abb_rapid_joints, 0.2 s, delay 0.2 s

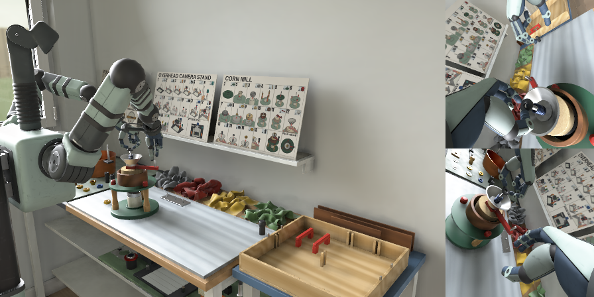R joints 161 31 34 127 21 -13 -38, 432 -98 284, 0 0 -100, 74 67 0, 39, tips 13 13 105, 20 65 106, 5 65 105, -8 34 55. L joints 145 36 52 120 36 -12 -45, 453 81 275, 0 0 -100, -71 70 0, 8, tips 14 -24 91, 15 -53 92, 5 -37 57, -8 -35 51. Torso joints 785. Base. Camera -375 -1211 657, 70 66 -25, 68 -73 -1
T_ROB_R: MoveAbsJ [160.8,31.1,34.3,126.7,21.5,-13.2,-38.0], vmax, fine, tool0;
T_ROB_R: g_MoveTo 39.4;
T_ROB_R: Set_thumb [12.6,13.2,104.5];
T_ROB_R: Set_index [20.2,65.0,105.5];
T_ROB_R: Set_middle [5.0,65.4,105.0];
T_ROB_R: Set_ring [-8.3,33.6,55.5];
T_ROB_L: MoveAbsJ [145.2,36.1,52.0,120.5,36.2,-12.1,-44.7], vmax, fine, tool0;
T_ROB_L: g_MoveTo 8.5;
T_ROB_L: Set_thumb [14.0,-24.0,90.5];
T_ROB_L: Set_index [15.1,-52.9,92.2];
T_ROB_L: Set_middle [5.0,-37.2,56.8];
T_ROB_L: Set_ring [-8.4,-34.6,50.6];
Set_torso [785.3];
Set_base [0.0,0.0,0.0];

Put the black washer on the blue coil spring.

T_ROB_R: MoveAbsJ [160.7,31.1,34.3,126.7,21.5,-13.2,-38.0], vmax, fine, tool0;
T_ROB_R: g_MoveTo 39.2;
T_ROB_R: Set_thumb [12.6,12.9,104.5];
T_ROB_R: Set_index [20.2,64.5,105.5];
T_ROB_R: Set_middle [5.0,64.9,105.0];
T_ROB_R: Set_ring [-8.3,33.8,54.9];
T_ROB_L: MoveAbsJ [144.2,36.3,52.2,120.8,36.4,-11.0,-45.0], vmax, fine, tool0;
T_ROB_L: g_MoveTo 4.4;
T_ROB_L: Set_thumb [13.9,-26.2,88.9];
T_ROB_L: Set_index [14.8,-49.5,90.1];
T_ROB_L: Set_middle [5.0,-36.5,56.2];
T_ROB_L: Set_ring [-8.4,-34.6,50.7];
